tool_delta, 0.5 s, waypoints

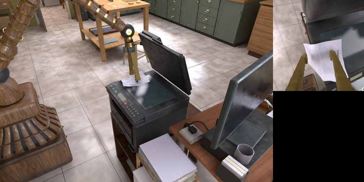R -34 737 1214, 12 98 -16, 35 -19 -92, 109. Camera 1585, -2 59 81, 100 3 0

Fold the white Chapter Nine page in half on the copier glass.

R494497506502495488499
